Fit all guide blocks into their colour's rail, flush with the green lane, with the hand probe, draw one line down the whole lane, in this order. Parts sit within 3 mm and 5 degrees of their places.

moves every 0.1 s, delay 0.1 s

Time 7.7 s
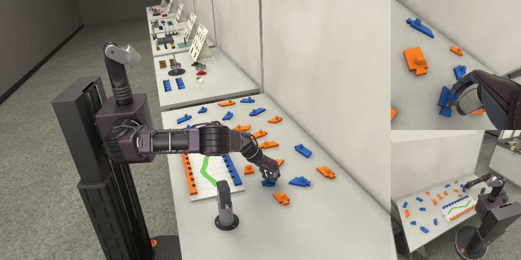C528 R550687488500600500598500480011t513526605i520551605m505549606r492534555l482533550e501609440

Rt500508498i499499499m500496498l500500499
Rt501514496i499497498m499494497r500500498l501500498
Rt501511497m499495498
Ri499495499m499494498r500500497l501501498
R499494501l501500498
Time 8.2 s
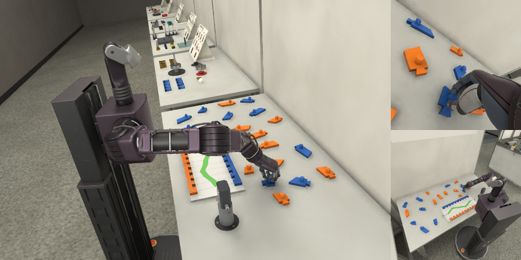C528 R550687488500600500598500480009t513528604i520551605m505548605r492533554l482533549e501609440

R499487501t500509497m500495498r500500498l500500498
R499478501r500500498l500500498
R499471501
R499471501r500500498l500500498
R499476501
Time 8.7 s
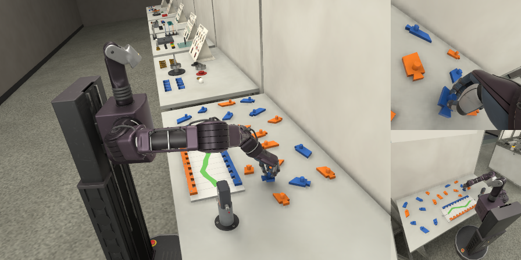C528 R550680488500600500598500480009t513527604i519550605m505548606r492533551l482533546e500604439

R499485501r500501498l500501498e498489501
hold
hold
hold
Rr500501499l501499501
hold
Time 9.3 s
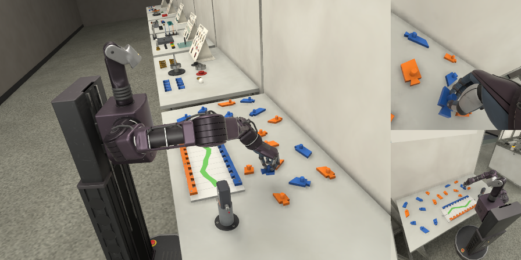C528 R550673488500600500598500480009t513527604i519550605m505548606r492535548l482533544e499599438

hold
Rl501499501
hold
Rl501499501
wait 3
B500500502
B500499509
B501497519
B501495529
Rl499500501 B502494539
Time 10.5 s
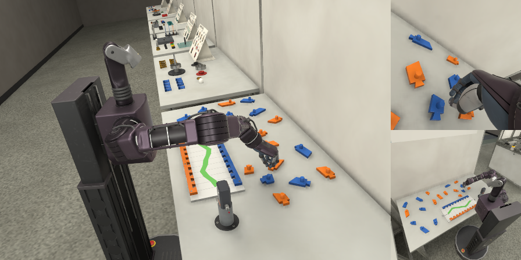C528 R550673493500600500599500484000t513535602i519547604m505543604r492535548l483532545e501599440

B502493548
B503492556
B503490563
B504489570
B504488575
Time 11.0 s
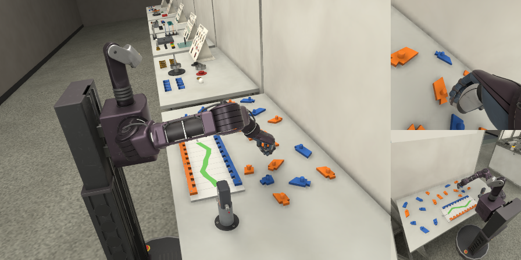C528 R552673515500600500600500503000t513536602i519546604m505543604r492535548l482532546e512599452

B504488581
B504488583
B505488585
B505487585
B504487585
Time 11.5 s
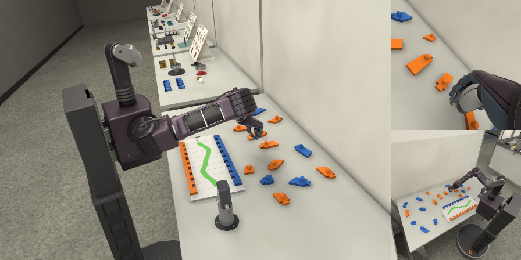C528 R546673545500600500596500529000t513536602i519546604m505543604r492535548l482532546e525599476

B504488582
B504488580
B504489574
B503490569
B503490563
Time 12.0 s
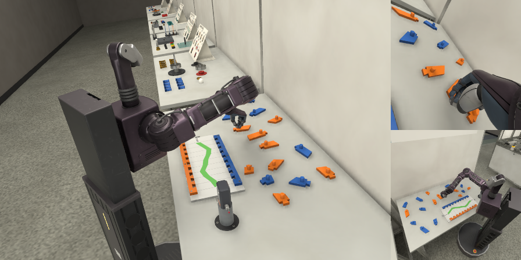C528 R530673577500600500582500557000t513536602i519546604m505543604r492535548l482532546e531599503

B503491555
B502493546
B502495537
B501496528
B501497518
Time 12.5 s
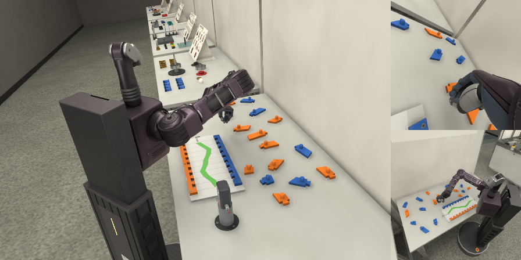C528 R518673592500600500571500570000t513536602i519546604m505543604r492535548l482532546e531599521

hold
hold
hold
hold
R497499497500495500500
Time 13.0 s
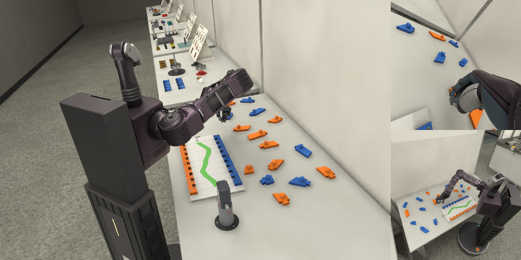C528 R515673594500600500569500572000t513536602i519546604m505543604r492535548l482532546e530599524

R496499493500489500500
R496499489500483500500
R495500488500481500500
R495500488501480500500
R494500488501480500500e509495482
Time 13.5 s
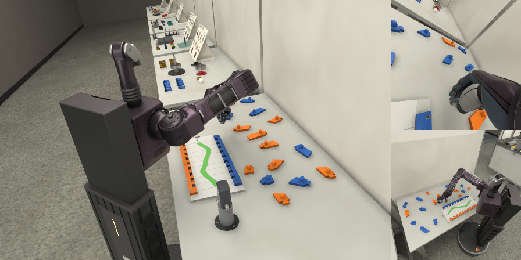C528 R514673590500600500550500587000t513536602i519546604m505543604r492535548l482532546e534599519

R494499488500480500500e508495483
R494499488500480500500e507496484
R495500488500480500500e508500483
R495500488500480500500e509506482
R495499488500480500500
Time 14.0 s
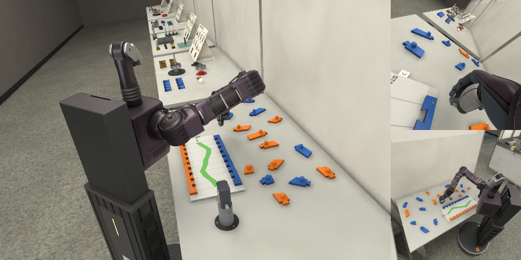C528 R512673584500600501517499599000t513536602i519546604m505543604r492535548l482532546e539598510

R495499488500480501500e507503483
R494499488500480501500e506502485
R494500488500480500500e505503487
R495500489500480500500e505505487
R495500488500480500500e506507485
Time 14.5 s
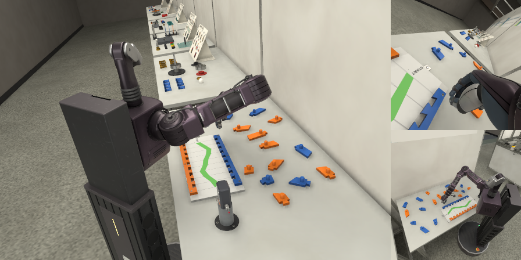C528 R510673578499600501481499598000t513536602i519546604m505543604r492535548l482532546e542599502

R495500488500480501500e505506487
R494500488500480500500
R494499488500479500500
R494499488500479500500
R495500488500479500500
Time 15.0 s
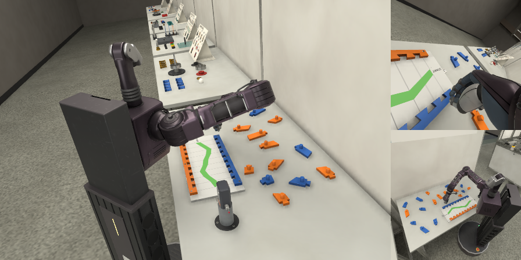C528 R507673572498600501449499586000t513536602i519546604m505543604r492535548l482532546e544602497

R495500488500479500500
R495500488500480500500
R494500488500480500500
R494500488500480500500
R495500489500480501500
